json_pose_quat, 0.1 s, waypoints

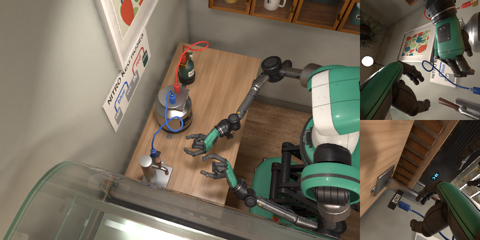R 591 61 151, 98 9 -15, -9 100 -1, 42, tips 14 19 124, 24 75 125, 7 76 125, -10 40 66, -22 39 59. L 496 172 221, 99 10 7, -2 72 -70, 42, tips 15 -18 125, 23 -75 126, 6 -75 126, -10 -40 66, -21 -39 60. Base. Camera 424 642 1441, 15 -47 -87, -97 -23 -5
{"right": {"position": [0.591, 0.061, 0.151], "rotation": [0.650, -0.036, 0.758, 0.027], "gripper": 0.042, "thumb": [0.014, 0.019, 0.124], "index": [0.024, 0.075, 0.125], "middle": [0.007, 0.076, 0.125], "ring": [-0.010, 0.040, 0.066], "little": [-0.022, 0.039, 0.059]}, "left": {"position": [0.496, 0.172, 0.221], "rotation": [0.690, -0.287, 0.619, -0.243], "gripper": 0.042, "thumb": [0.015, -0.018, 0.125], "index": [0.023, -0.075, 0.126], "middle": [0.006, -0.075, 0.126], "ring": [-0.010, -0.040, 0.066], "little": [-0.021, -0.039, 0.060]}, "base": [0.000, 0.000, 0.000]}

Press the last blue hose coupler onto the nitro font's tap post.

{"done": true}
